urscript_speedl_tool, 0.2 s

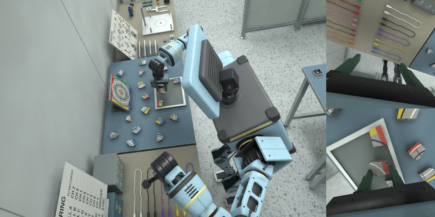R -195 1234 1047, 0 100 -1, -99 0 11, 45. L -113 986 330, 1 100 0, -19 0 98, 110. Base. Camera 2158, -12 80 58, 99 15 0

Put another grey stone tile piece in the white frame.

speedl(in_tool([0.106, 0.049, 0.025, 0.00, -0.01, -0.59]), a=5) # right
rq_move(173) # right
speedl(in_tool([0.000, 0.000, 0.000, 0.00, 0.00, 0.00]), a=5) # left
rq_move(0) # left
set_base([0.000, 0.000, 0.00])
